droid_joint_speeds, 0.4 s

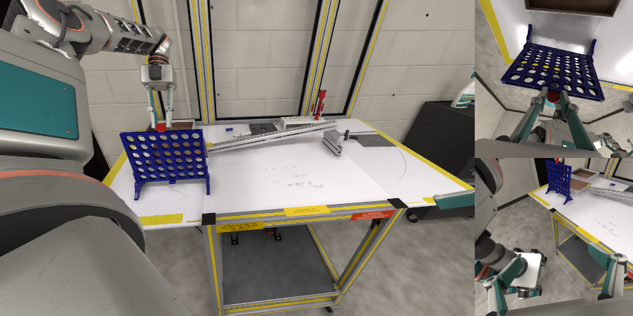R joints 65 37 -37 115 -105 107 -65, 435 -83 1157, -13 74 -66, 97 24 8, 144. L joints -32 133 -1 57 -89 153 -43, 403 606 1170, -41 -41 -81, 70 -71 1, 30. Torso joints 303. Camera 113 56 1410, 65 53 -55, 63 -78 0

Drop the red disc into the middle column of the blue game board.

[0.00, 0.00, 0.00, 0.00, 0.00, 0.00, 0.00, 0.00, 0.00, -0.03, 0.03, 0.02, 0.02, -0.06, 0.07, 0.87, 0.000]
